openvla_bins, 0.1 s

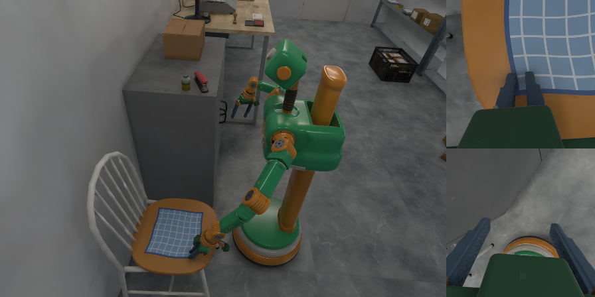R 95 -194 1639, -30 70 65, 86 -11 51, 80. L -133 446 1170, -50 62 60, 9 -66 75, 12. Camera 1592, 4 -74 -67

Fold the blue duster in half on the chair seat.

128 128 128 128 128 128 255 128 127 129 128 128 128 29
